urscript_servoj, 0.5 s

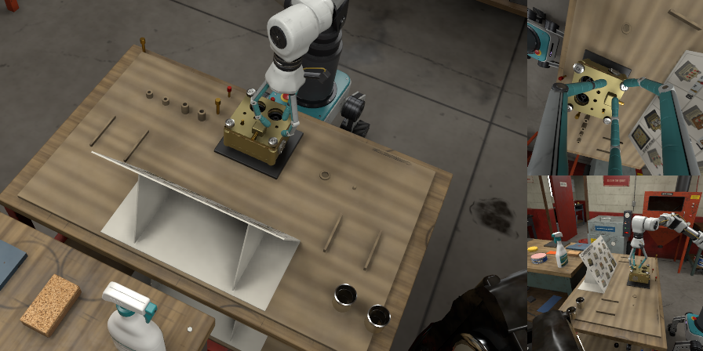R joints 137 -6 -98 67 122 -92 74, 638 174 163, 0 0 -100, 100 -4 0, 37, tips 0 -25 199, 22 13 199, -22 12 199. Torso joints 154. Base. Camera 1451 535 1250, -51 -24 -83, -51 86 7
servoj([2.3842, -0.0993, -1.7135, 1.1779, 2.1323, -1.6052, 1.2860])
rq_move(200)
set_thumb([0.000, -0.025, 0.199])
set_index([0.022, 0.013, 0.199])
set_middle([-0.022, 0.012, 0.199])
set_torso([0.154])
set_base([0.000, 0.000, 0.0000])

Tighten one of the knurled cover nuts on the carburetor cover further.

servoj([2.2807, -0.1242, -1.6559, 1.0952, 2.0105, -1.6453, 0.6504])
set_thumb([0.000, -0.026, 0.199])
set_middle([-0.022, 0.013, 0.199])
set_torso([0.156])
set_base([0.000, 0.000, 0.0002])
